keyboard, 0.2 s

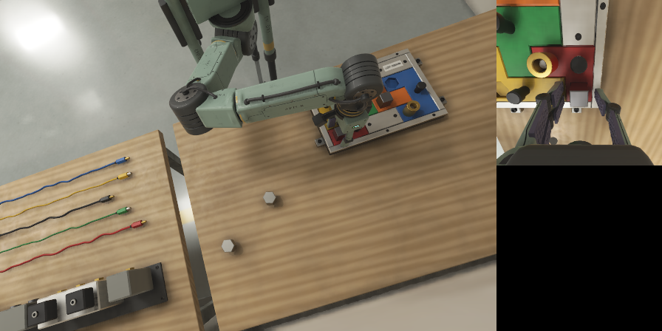R 139 716 306, 0 100 0, 28 0 -96, 54. Base. Camera 769, -16 94 29, 99 16 0

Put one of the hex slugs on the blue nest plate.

> r4
